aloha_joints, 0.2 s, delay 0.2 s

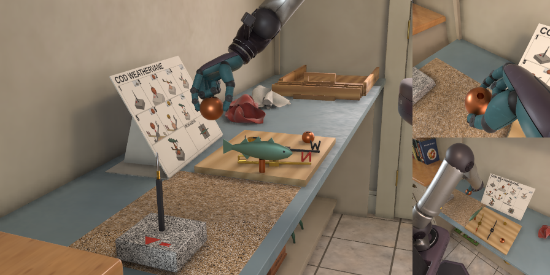R joints 53 38 31 107 61 21 -67, 557 -106 1013, 9 50 -86, 99 -17 0, 31, tips 16 14 124, 15 76 125, 6 45 63, -10 42 56, -22 41 51. Torso joints 754. Base. Camera 557 988 1257, 1 -96 -28, -100 0 -3
[0.932, 0.671, 0.541, 1.868, 1.070, 0.374, -1.177, 0.33, 0.016, 0.014, 0.124, 0.015, 0.076, 0.125, 0.006, 0.045, 0.063, -0.010, 0.042, 0.056, -0.022, 0.041, 0.051, 0.754, 0.000, 0.000, 0.000]

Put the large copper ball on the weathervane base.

[0.600, 0.616, 0.542, 1.839, 1.099, 0.184, -0.931, 0.17, 0.017, 0.035, 0.121, 0.017, 0.055, 0.121, 0.006, 0.045, 0.063, -0.010, 0.043, 0.056, -0.022, 0.040, 0.051, 0.754, 0.000, 0.000, 0.000]
